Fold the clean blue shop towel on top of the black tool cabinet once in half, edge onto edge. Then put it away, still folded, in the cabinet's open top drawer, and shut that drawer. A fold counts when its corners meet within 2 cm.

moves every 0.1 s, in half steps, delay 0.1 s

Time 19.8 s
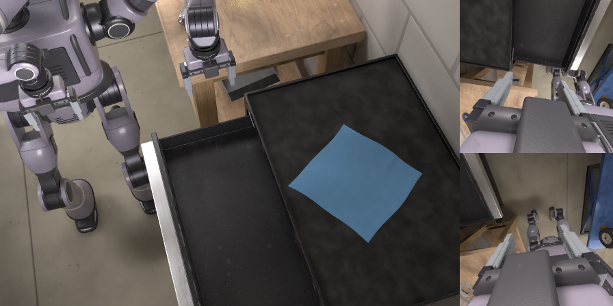C560 R383763428501600500404501473094e313720419 L475759448500600500404500472094e467715518

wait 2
L506498501498498500500
L511496505496496499500
L519494509494494501500
L526492510492494500500
L534490514490492500500
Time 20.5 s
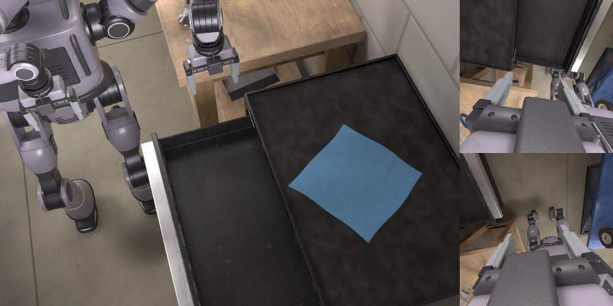C560 R383763428501600500404501473094e313720419 L479758449500600496405499469094e468717521

L539488518490488500500
L546488521487486501500e507520530
L552492525485486503500e508524535
L556494526483484502500
L557498528483484502500
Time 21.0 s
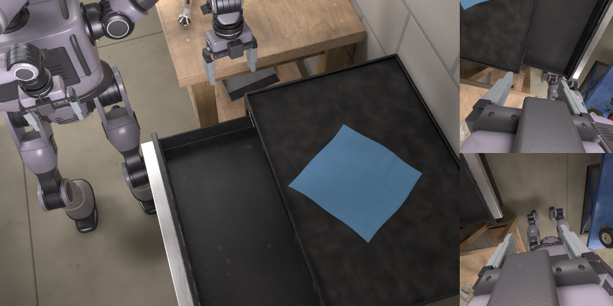C560 R383763428501600500404501473094e312720419 L491756455500599483409493458094e470724529

L559502529483484502500
L559506529483484504500
L559512527482484506500
L556518522482484506500
L554524515482486506500e518560511
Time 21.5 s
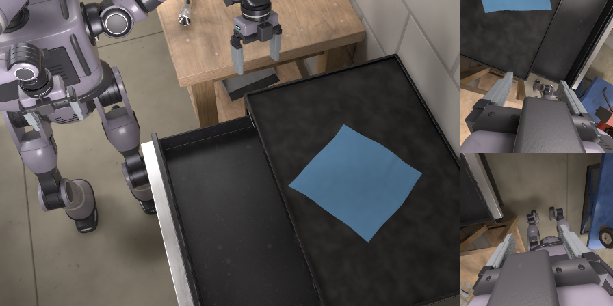C560 R383763428501600500404501473094e312720419 L504757461499595469416482449094e473734536

L551530508484488508500e520564501
L548534499486490509500e521564491
L542534489486490507500e521558482
L534534477486494505500e521556474
L529530466488496505500e519550465
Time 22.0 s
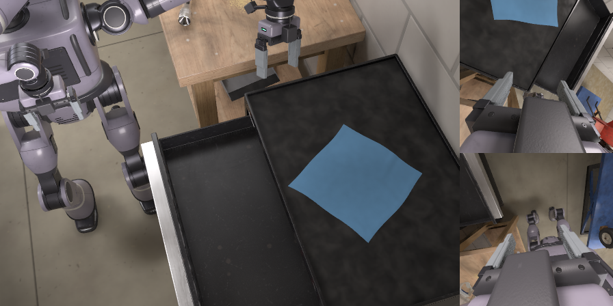C560 R383763428501600500404501473094e312720419 L517766460496589454423468444094e479753534

L523526456491498504500e517542457
L518520449491500502500e514534452
L514512442494500501500e513528447
Re500494500 L509508436496500499500e510516441
Re500498502 L504506433e508506440
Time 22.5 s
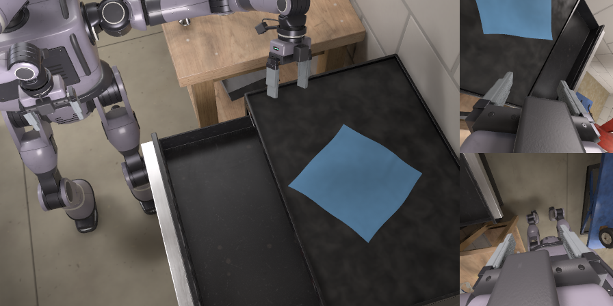C560 R383763428501600500404501473094e312719419 L522771447494585448424462446094e483761521

Re499502504 L502502433505496497500e505498437
L500504432509492498500e501488435
L500504440513486497500e498480440
L502506449516482494500e496478450
L505502460518480492500e493476453
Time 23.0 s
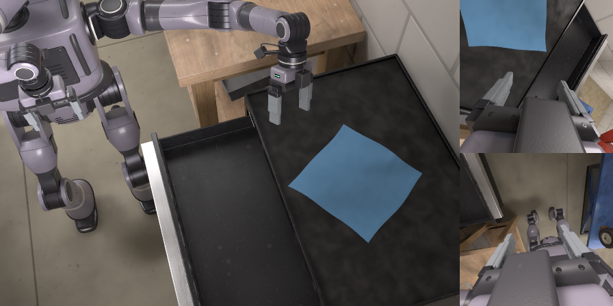C560 R383763428501600500404501473094e312719420 L522772432499589455428468439094e484759507

L510498467517480490500e494470455
L510492474515478489500e492468465
L512488482513478487500e492468471
L513484487512480486500e492470473
L514480491512482486500e490472475
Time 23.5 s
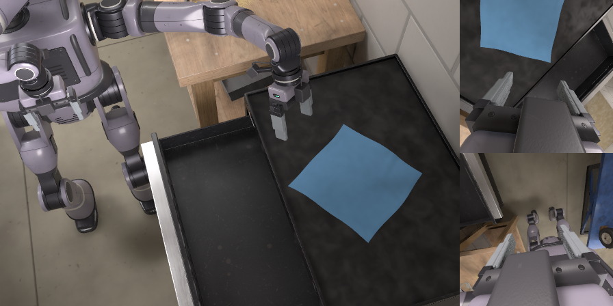C560 R383763428501600500404501473094e312720420 L525770425516594469439485422094e482752497

L514478495510482486500e491474479
L513476497507482487500e490476483
L513476499505484489500e491478487
L512480501504488491500e492482492
L510484502502492490500e497486495
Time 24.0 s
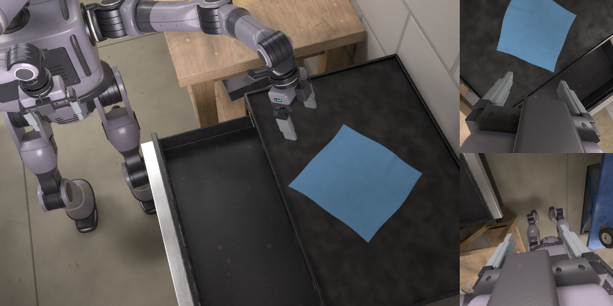C560 R383763428501600500404501473094e312720420 L528764424531593480451498413094e479744491

L506488501501494494500e497490497
L504492501501496496500
hold
hold
L510528492
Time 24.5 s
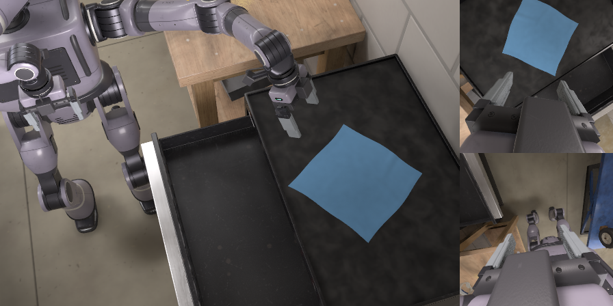C560 R383763428501600500404501473094e312720420 L529762424535592482454500411094e478743491

L522556485499500498500
L529572482
L527570482499500498500
L525568481499500496500
L525568481497500495497
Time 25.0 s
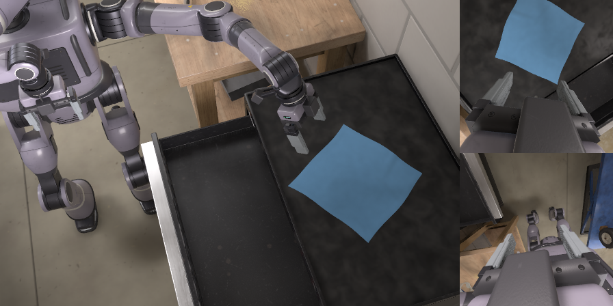C560 R383763428501600500404501473094e312720420 L535777420536591481454500411094e479748489

L527570482
L529568482499500498500
L527568482499500496500
L525566483497500495500
L520562486
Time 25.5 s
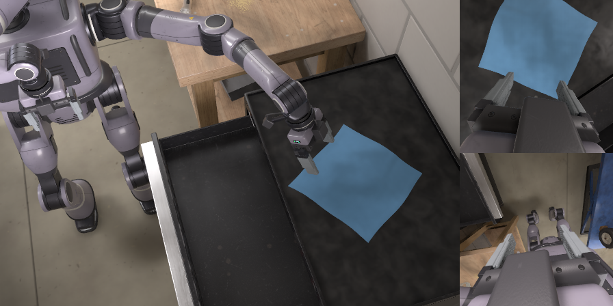C560 R383763428501600500404501473094e312720420 L543797415540590480454500411091e478756484

L517552490
L510540494e495512488
L502528499e500506498
L500522502500500500497e503506503
L500522500500500502508e501504506
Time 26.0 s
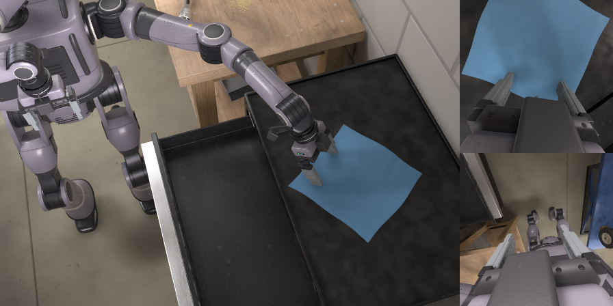C560 R383763429501600500404501473094e312719420 L545804413542588479454500411091e478759481

Le502506500
hold
hold
hold
hold
L498514518501506504500
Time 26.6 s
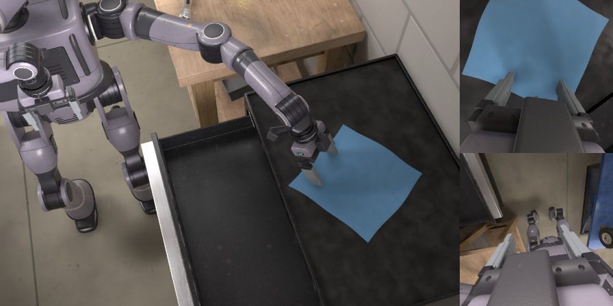C560 R383763429501600500404501473094e312720420 L545804413542588479454500411089e478759481

L494510535503512505500
L494508552504518507500
L492508558504522507500
L491508564505524505500
L488508567505524505500
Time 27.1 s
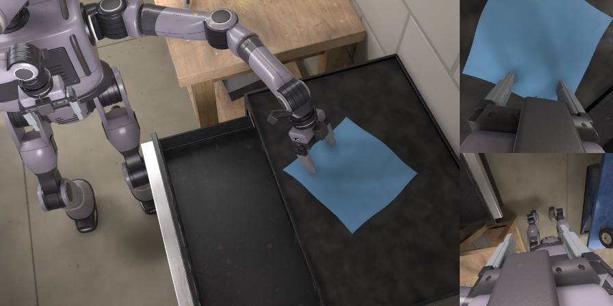C560 R383763428501600500404501473094e312720420 L543804423535590475442501419089e482759493

L488508569507526506500
L488508569507528506500
L488508569507528506500
L488506569507526506500
L488506565507524506500
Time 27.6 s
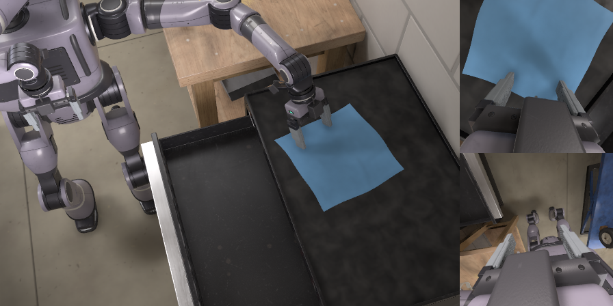C560 R383763428501600500404501473094e312720420 L540804440525592471424501435089e484761512

L490506559507522506500
L489506555507520506500
L491504547505518503500
L495488530503512503500
L498472508501502502490
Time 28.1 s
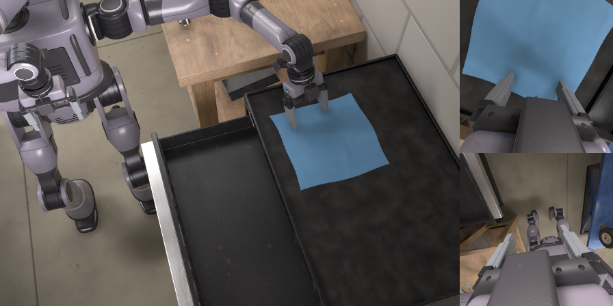C560 R383763428501600500404501473094e312720420 L537804453517594472414500449089e482761523

L495464476499488498493
L493470453497476495483
L493478437498468493500
L495486435498466493476
L493488435498464491500e502488447
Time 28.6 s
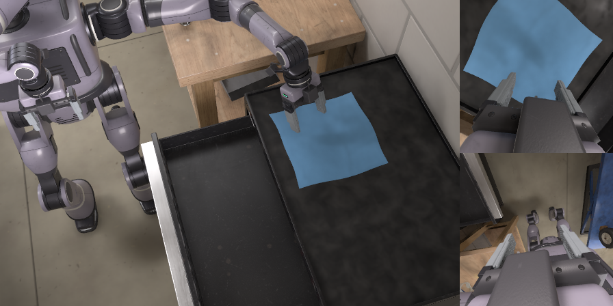C560 R383763428501600500404501473094e312720420 L536797444525593474424502435082e483760518

L493488435498464491473e499484446
L493486435496466491500
L495488437496466493491
L495488437496464493500
L493488437498464491490
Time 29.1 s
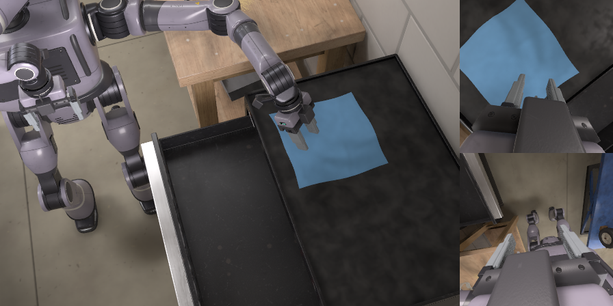C560 R383763428501600500404501473094e312720420 L535793425540590482451504413046e483757499

L493488437498466491500
L493490437496466491491
L493490437496464491500
L492488438498466493500
L494492457499478496500
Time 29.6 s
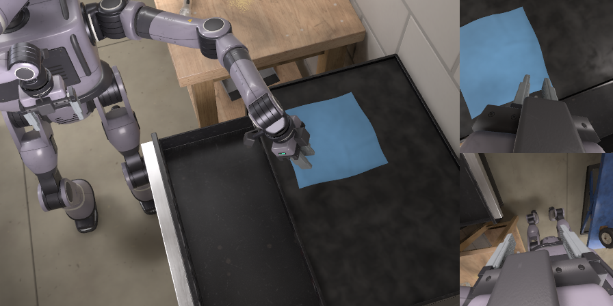C560 R383763428501600500404501473094e312720420 L533790409550586495482505402027e475754476

L497496479499490496500
L501498496499496498500
hold
hold
L503528488500496498500
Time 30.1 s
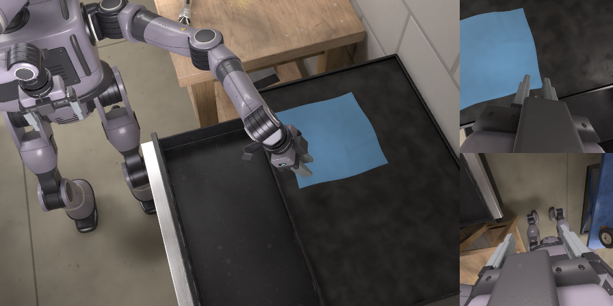C560 R383763428501600500404501473094e312720420 L532789406552586497487504401027e473754472

L505554481500490498500
L503562480500490498500
L503550486499494498500
L501538494
L500528498500498500500
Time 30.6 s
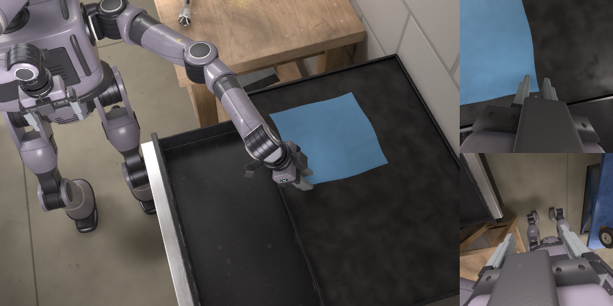C560 R383763428501600500404501473094e312720420 L533802402553585500493504400027e469759465

L500514500
L500506500
hold
hold
L500506500500500500492
L500504502500500500485
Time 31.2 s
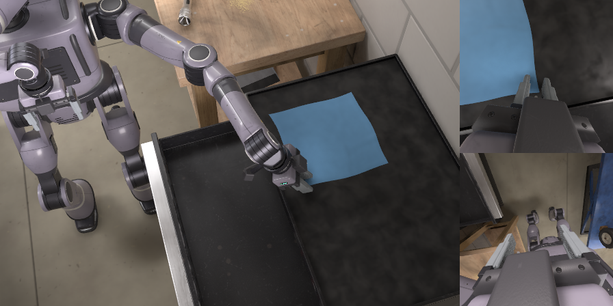C560 R383763428501600500404501473094e312720420 L533803402553585500493504400027e468760465

L501504504
L501504506502500500480
L500504508
L500504508501500502497
L502504511
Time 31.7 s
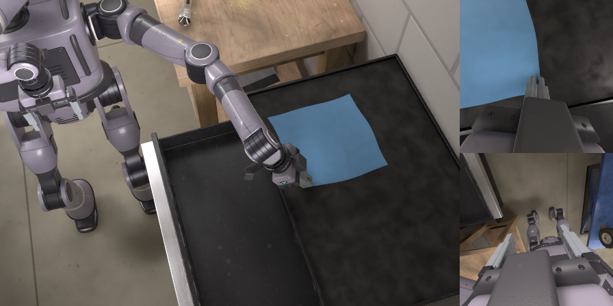C560 R383763428501600500404501473094e312720420 L533803403554584500493504400004e470760467

L502506511500500500505
hold
hold
hold
hold
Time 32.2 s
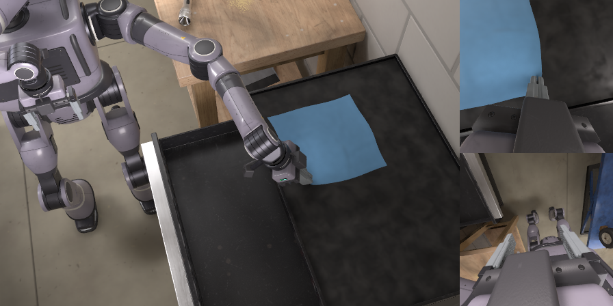C560 R383763428501600500404501473094e312720420 L533803405554584500493504400001e471760469

L501504502501500502495
hold
hold
L501504502500500500500
Le501494502
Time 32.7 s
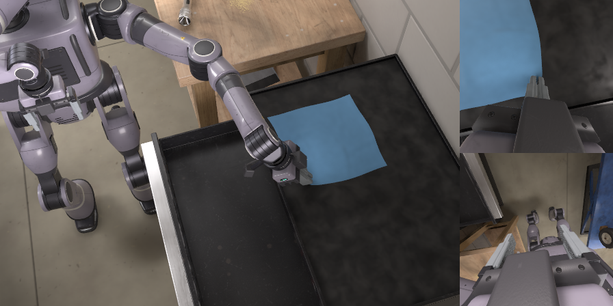C560 R383763428501600500404501473094e312720420 L533803405553585500493504400003e471760469

hold
hold
L500490510500498500500
L498464526498492500500
L497440538494488499500
